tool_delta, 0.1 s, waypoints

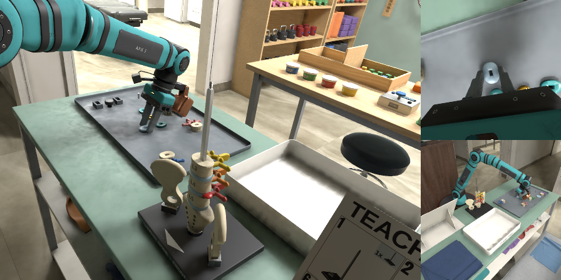R -151 487 862, -30 92 -25, -63 0 78, 33. Camera 1268, 5 52 85, 99 -10 0

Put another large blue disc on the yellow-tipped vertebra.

R510486472500500498467
